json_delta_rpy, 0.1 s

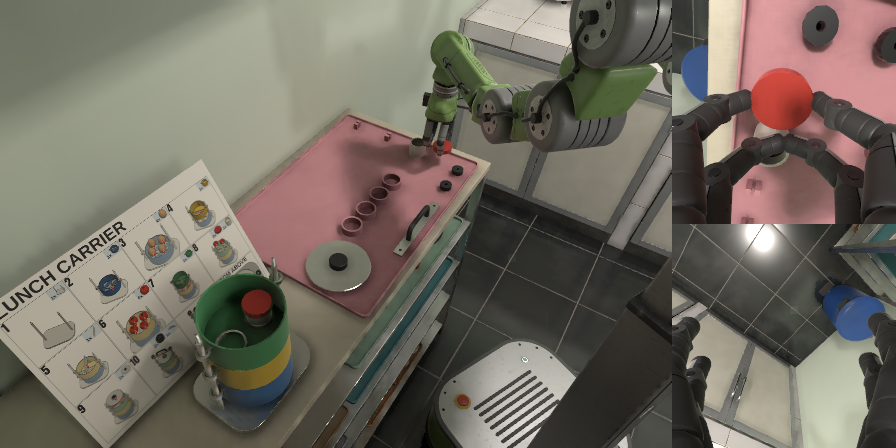R 410 -399 200, 0 0 -100, 42 91 0, 126, tips 18 -74 147, 18 74 147, -18 74 147, -18 -74 147. L 541 14 63, 1 -1 -100, -58 82 -1, 41, tips 18 27 146, 18 -31 146, -18 -5 140, -18 6 140. Base. Camera -222 790 859, 59 -37 -72, -53 -85 0

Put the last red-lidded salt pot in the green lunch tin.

{"left": {"position": {"x": 6.2, "y": 2.1, "z": 10.0}, "rotation": {"roll": 0.0, "pitch": 0.0, "yaw": -1.0}, "grip": 0.21}}
